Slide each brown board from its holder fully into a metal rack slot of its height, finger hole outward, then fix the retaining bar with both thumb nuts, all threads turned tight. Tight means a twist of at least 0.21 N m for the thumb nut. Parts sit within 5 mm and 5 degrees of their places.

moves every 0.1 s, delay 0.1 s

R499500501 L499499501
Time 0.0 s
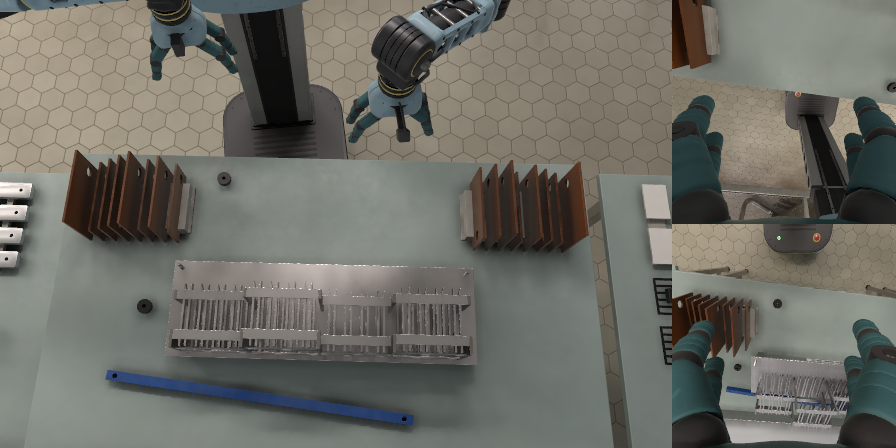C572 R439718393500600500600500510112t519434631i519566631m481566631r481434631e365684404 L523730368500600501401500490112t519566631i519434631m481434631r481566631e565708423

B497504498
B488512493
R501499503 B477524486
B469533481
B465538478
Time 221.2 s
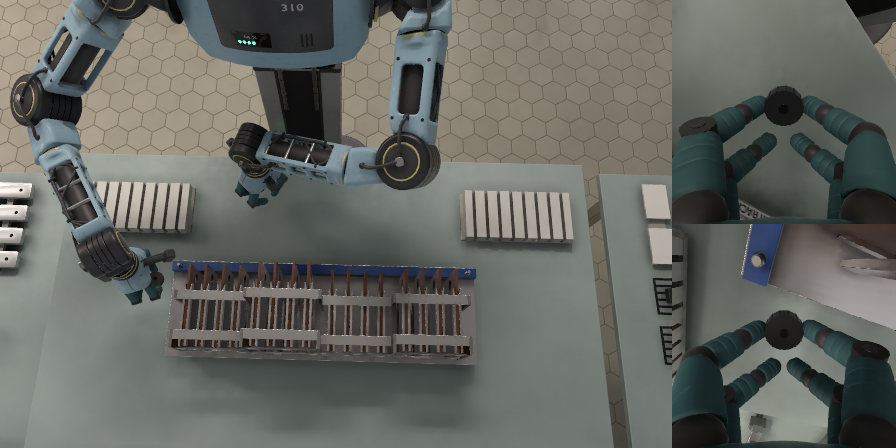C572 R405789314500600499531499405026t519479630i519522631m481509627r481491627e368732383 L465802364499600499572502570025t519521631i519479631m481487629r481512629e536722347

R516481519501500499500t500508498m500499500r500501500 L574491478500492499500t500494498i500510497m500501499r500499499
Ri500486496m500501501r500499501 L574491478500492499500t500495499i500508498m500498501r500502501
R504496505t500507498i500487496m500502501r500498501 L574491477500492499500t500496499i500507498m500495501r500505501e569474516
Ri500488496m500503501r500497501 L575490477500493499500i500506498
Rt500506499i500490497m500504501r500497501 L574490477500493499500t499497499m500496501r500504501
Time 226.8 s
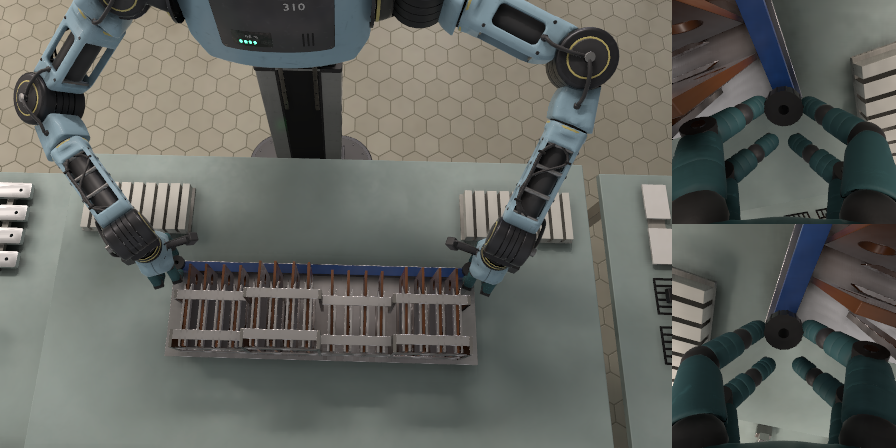C572 R413791320501600500531500405027t518479631i519522631m481514629r481485629e370734384 L572791316500600499537501593026t519521631i519479631m481487629r481512629e595699380

Ri500486496r500506498 Li498504499r500504501
Rt500508497i500488496m500499499r500502499 Lt500496499i498507498m500499500r500501500
Rt500506498i500490497m500503501r500497501 Lt500493498i498511497m500504499r500496499
Rt500505499i500491498m500505502r500495502 Lt500492498i498513496m500507498r500493498
Rt500504499i500492498m500505502r500495502 L500497501i498513496r500493498
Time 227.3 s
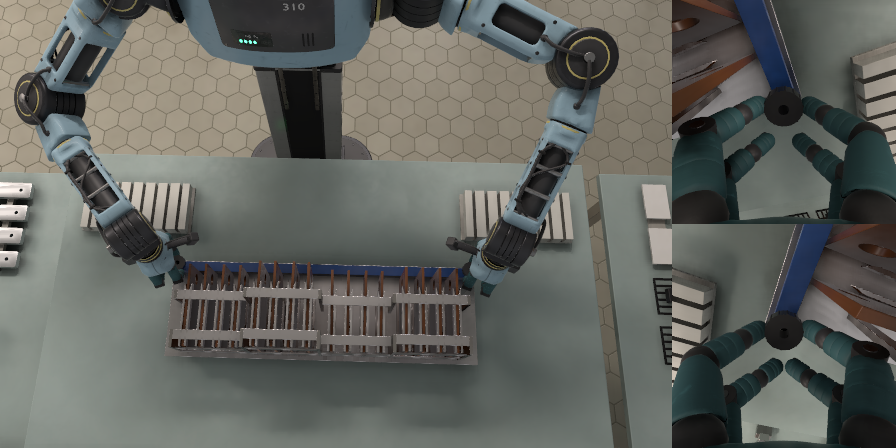C572 R413792320501600500531500405026t518479630i519521631m481510627r481490628e370734384 L572791316500600499537501593025t519520631i519479631m481486629r481514629e595699380

Rt500506499i500490498m500501501r500498501 L500494501t500493498i498512497m500503499r500497499
Ri500490497r500500499 L501490501t500495499i498510498m500499501r500501501
Rt500507498m500498499r500502499 L502487500t500496499i498508498m500496501r500504501
Rt500506498m500499499r500501499 L506486499t500497500i498506499m500494502r500506502
Ri500491497m500501500r500499500 L510487497501499500500t500497500i498505499
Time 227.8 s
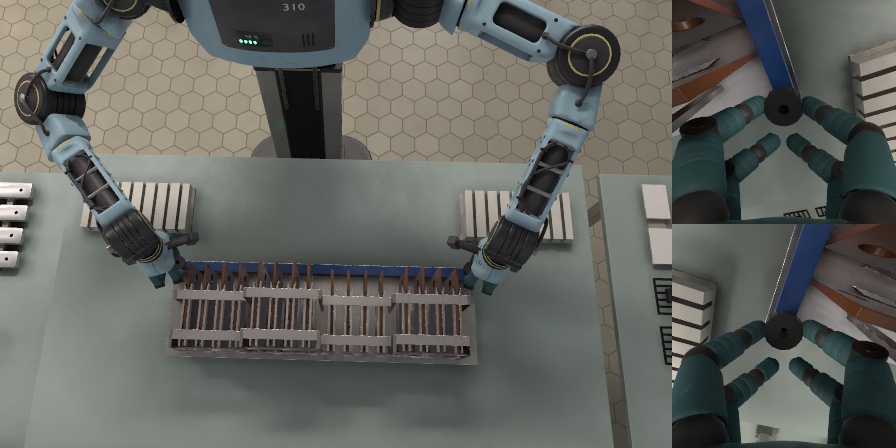C572 R413791320501600500531500405026t518479631i519521631m481512628r481488628e370734384 L573788316500600499537501593025t519521631i519479631m481488629r481512629e596698381

Rt500505499 L511490496t500498499i499504499m500495501r500505501
Rt500506498m500501500 Lt500498499i499504499
Rt500507498i500489497m500499500r500502500 Li499503499m500497501r500503501
Rm500498500 Lt500496499i499505498m500501500r500499500
Rt500508498i500488496m500497499r500503499 Lt500493498i499510497m500506498r500494498
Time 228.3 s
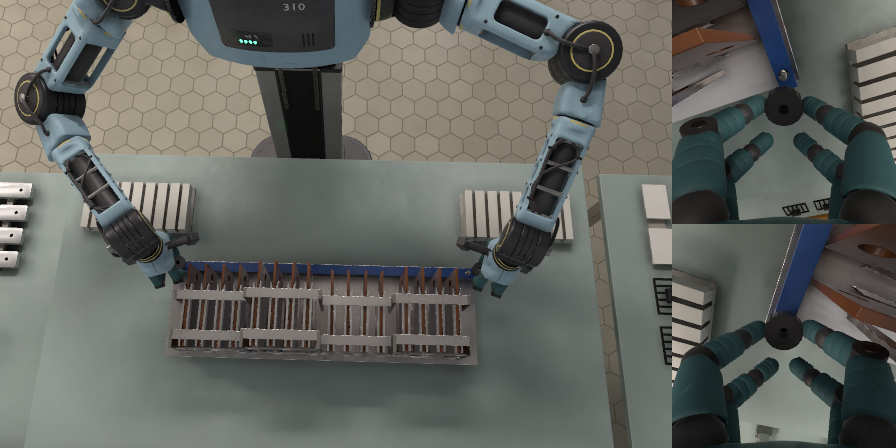C572 R413791320501600500531500405026t518479631i519521631m481512628r481488628e370734384 L576785314500600500537500593027t519521631i519478631m481482630r481517630e596698381

Lt500492498i499512497m500508498r500493498
Rt500506498i499489497m500501500r500499500 L499500502t500493498i499511497m500505498
Ri499490497 L496504503t500494499i499510498m500501500r500499500
Rt500505499i499491497m500502501r500498501 L493508504t500496499i499508498m500498501r500502501
Rt500506499 L490511504t500497499i499506498m500496501r500504501
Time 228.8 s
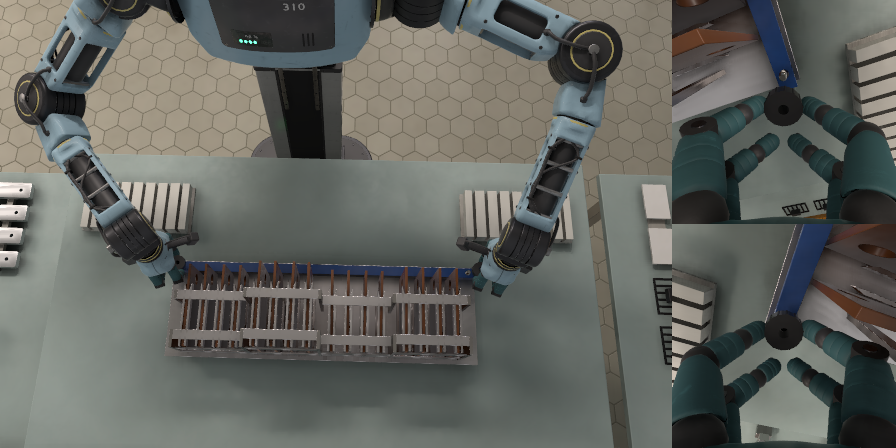C572 R413791320501600500531500405026t518479631i519521631m481511628r481489628e370734384 L575786315500600500537500593025t519520631i519479631m481488629r481511629e596698381

Rt500507498i499488497m500499500r500501500 L489511504t500497499i499505498m500495501r500504501
Ri499489497 L491509504t500498500i499504499r500504501
Ri499490497m500499500r500501500 L494506503i499504499m500497501r500503501
Rt500506498i499490497m500501500r500499500 L497504503t500496499i499507498m500501500r500499500
Rt501505499i499491498r500498501 L499503503i499507498
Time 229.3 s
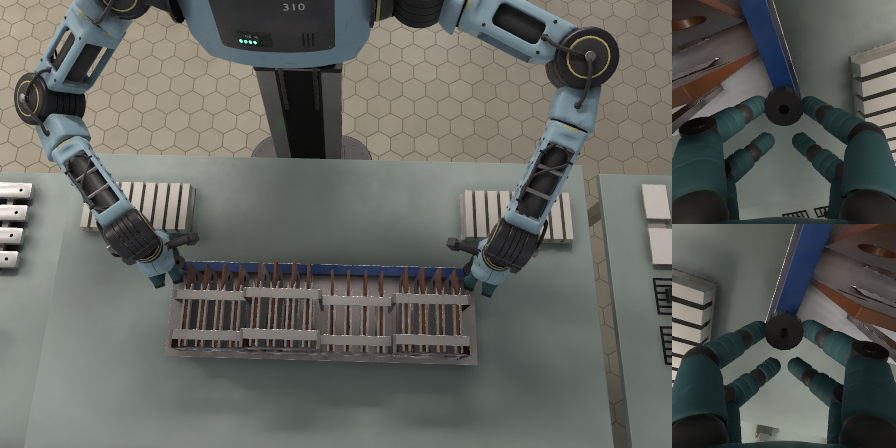C572 R413791320501600500531500405026t518479631i519521631m481511628r481489628e370734384 L572790316500600500537500593026t519521632i519478631m481483630r481516630e595699380

Ri499492498m500503501r500497501 L501502502i499506499m500501500r500499500
Ri499492498 Li499505499r500501500
Ri499491497m500501500r500499500 L502500500t500497499i498505499m500499500
Ri499491498 L501500499t500498500i499504499m500498501r500502501
L499500499i499504499
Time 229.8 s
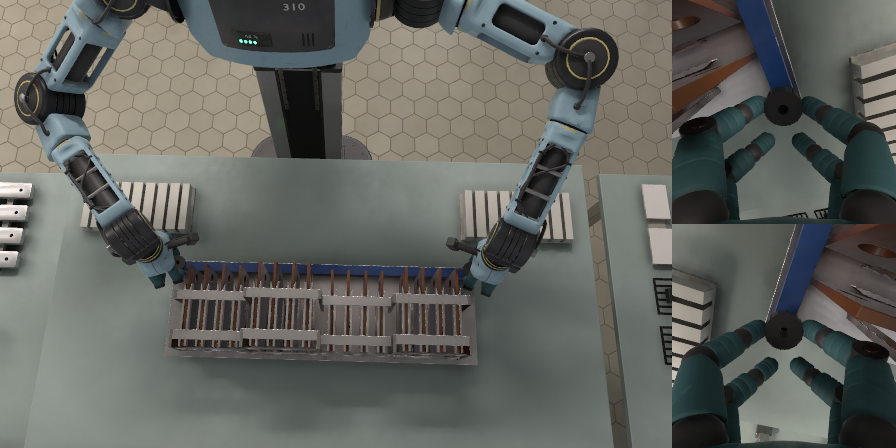C572 R413791320501600500531500405026t519479631i519522631m481513629r481487629e370734384 L573791316500600500537500593026t519521631i519478631m481484630r481516630e595699380

L497500500i499505499m500499500r500501500
L497500501i499504499m500499500
L498500502i499504499r500501500
L499501502i499503499m500499500
L500502502t500498499i499503499m500499500
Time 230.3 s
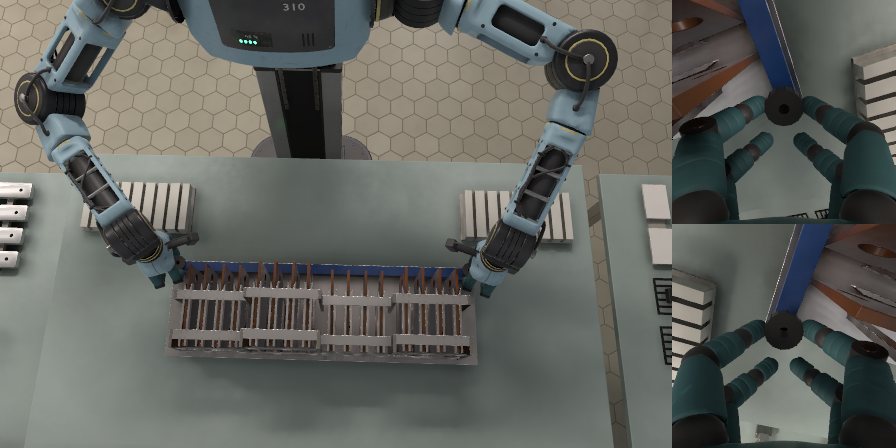C572 R413791320501600500531500405026t519479631i519522631m481513629r481487629e370734384 L572791316500600500537500593027t518521632i519478631m481482630r481517630e595699379

Li499503499r500501500
Li499503499m500499500
Lt500496499i499506499m500502500r500499500
Lt500494498i499509497m500505498r500495498
Lt500493498i499511497m500507498r500493498
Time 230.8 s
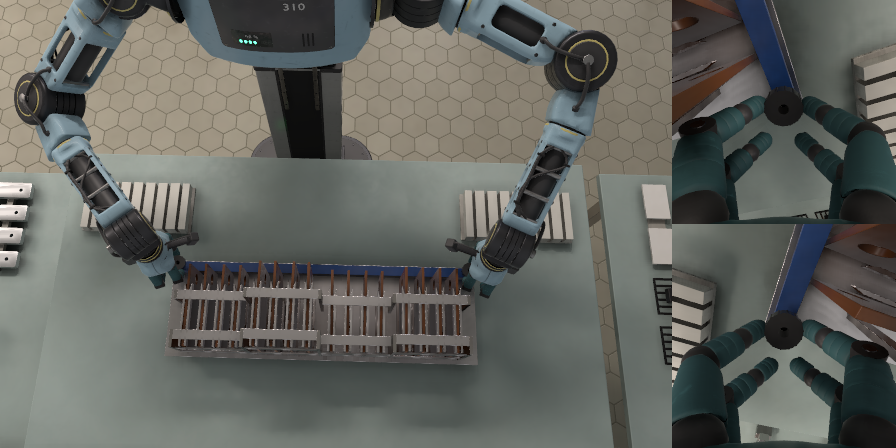C572 R413791320501600500531500405026t519479631i519522631m481513629r481487629e370734384 L572792316500600500537500593026t518521631i519478631m481482630r481517631e595700379

Li499510497
R500500501 L499500501t500495499i499509498m500502500r500498500
R500502501 L500502501t500496499i499508498m500499500r500501500
R500504501 L500504501t500497499i499506498m500497501r500503501
R500504501 L500505501i499505499m500496501r500504501
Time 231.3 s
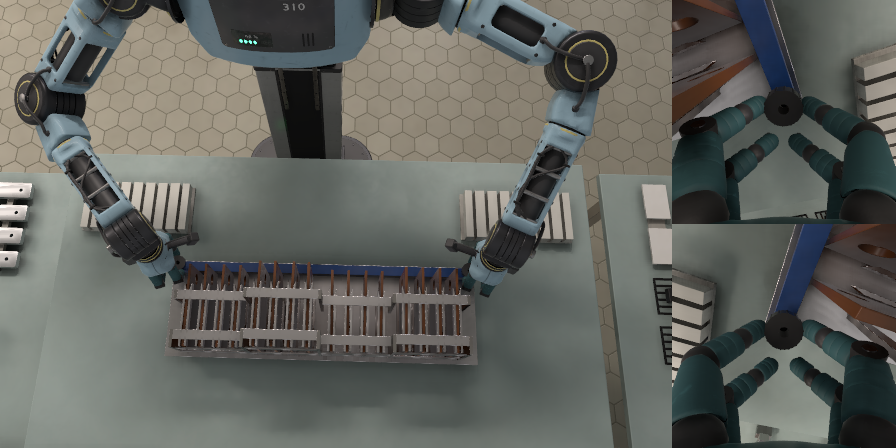C572 R413792320501600500531500405026t519479631i519522631m481513629r481487629e370735384 L572792316500600500537500593025t519521631i519479631m481487629r481513629e595700379

R500503501 L499504501t500498499i499504499m500496501r500504501
R500502501 Lt500497500i499505499m500498501r500502501
L499501502t500495499i499507498m500501500r500499500
R500500501 Lt500492498i499511497m500505498r500495498
Lt500493498i499510497
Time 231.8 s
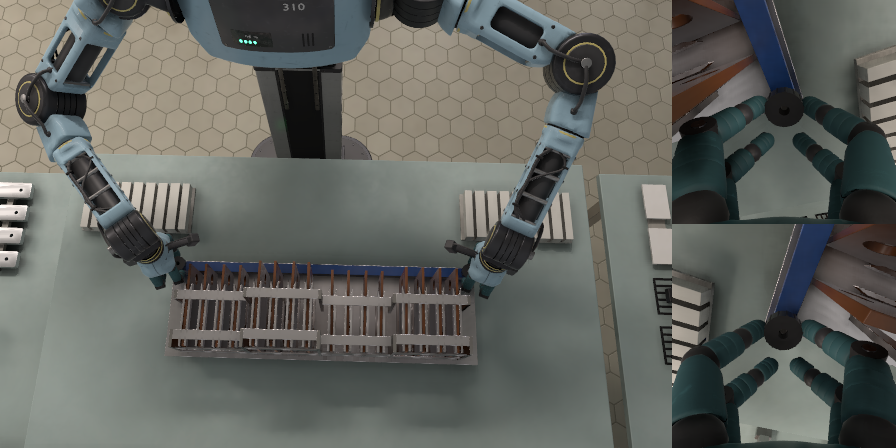C572 R413793320501600500531500405026t519479631i519521631m481513629r481487629e370735384 L572794316500600500537500593026t518521631i519479631m481484630r481515630e595700378

Rt499505499i500492498m500501501 Lt500495499i499508498m500501500r500499500
Rt500503499i500494498r500499500 Lt500497500i499505499
Rt500501500i500498500m500501500r500499500 Lt500499500i500502500
Rt501499500i500501500 Lt500501500i500499500m500499500r500501500
Rt500497500i500503500m500503499r500497500 Lt500503500i500497500m500497500r500503500
Rt500495500i500505500m500505500r500495500 Lt500505500i500495500m500494500r500506500
Rt500495499i500505499m500509501r500491501 Lt500506500i500494500m500491501r500510501
